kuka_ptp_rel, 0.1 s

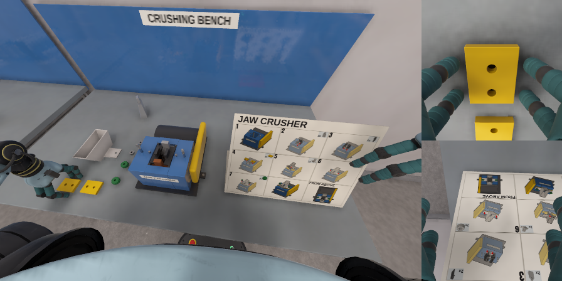R joints 88 100 -56 131 113 -114 -53, 283 -368 271, 0 0 -100, 0 100 0, 112, tips 19 -66 131, 19 66 131, -19 66 131, -19 -66 131. L joints -49 55 50 104 -112 92 -16, 270 570 15, 0 0 -100, 100 -4 0, 58, tips 18 37 131, 19 -37 131, -19 -37 131, -19 37 131. Torso joints 634. Camera 125 7 546, 60 5 -79, 9 -100 0

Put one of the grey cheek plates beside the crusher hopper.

L: PTP_REL {A1 -0.06, A2 0.11, A3 1.27, A4 0.48, A5 0.41, A6 1.29, A7 0.09}
L: GRIP(59.1)
